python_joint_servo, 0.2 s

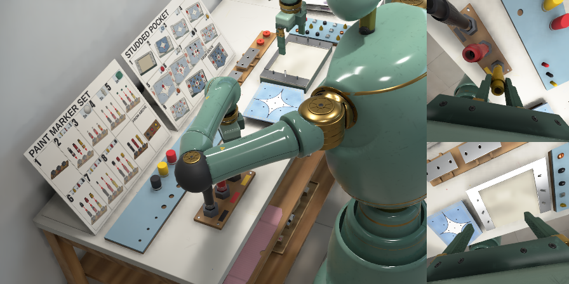R joints 103 54 -90 115 126 -110 96, 466 -242 143, 0 0 -100, 0 -100 0, 110. L joints 100 63 -93 135 120 -107 157, 375 243 120, 0 1 -100, 78 -63 0, 28. Torso joints 250. Base. Camera -441 1212 1379, 48 -54 -69, -81 -58 -11
right.servo_j([1.791, 0.947, -1.577, 2.004, 2.201, -1.918, 1.674])
right.gripper.move(0.110)
left.servo_j([1.747, 1.103, -1.618, 2.364, 2.099, -1.860, 2.747])
left.gripper.move(0.028)
torso.move(0.250)
base.move(0.000, 0.000, 0.000)

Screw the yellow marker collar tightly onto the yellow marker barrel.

left.servo_j([1.730, 1.103, -1.600, 2.362, 2.100, -1.869, 2.605])
left.gripper.move(0.024)
